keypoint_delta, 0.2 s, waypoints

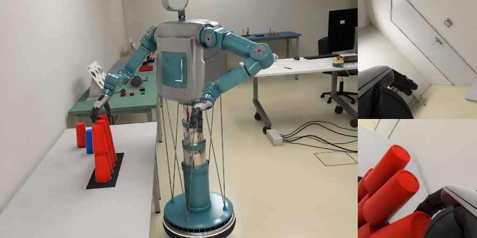R -449 578 1876, 0 100 0, -69 0 -73, 59, tips 15 7 125, 21 82 126, 4 82 126. L 37 534 1524, -18 87 -47, 32 50 80, 96, tips 15 12 123, 21 -106 124, 4 -106 125. Base. Camera 826, -2 30 95, 100 7 0

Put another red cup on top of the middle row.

R500500500510500510490500490t500495500i500509500m500508500 B500500500
